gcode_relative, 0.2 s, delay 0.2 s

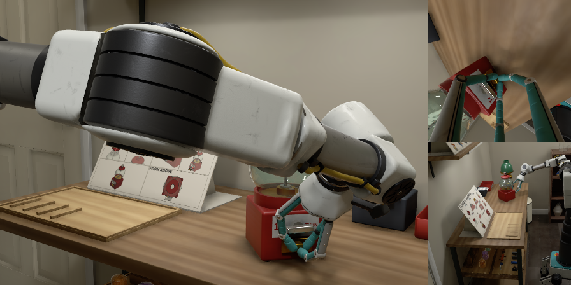R 565 -459 35, 38 48 -79, -93 22 -30, 5, tips 0 -12 198, 2 1 198, -11 7 198. Base. Camera -169 -898 359, 74 65 -15, 66 -75 0

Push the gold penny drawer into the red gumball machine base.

G91 G1 X-0.8 Y-0.7 Z0.5 A0.0 B0.0 C0.0 S0.0
M100 (thumb) 0.0 -1.9 0.1
M100 (index) 2.2 0.3 0.2
M100 (middle) -1.8 2.2 0.8
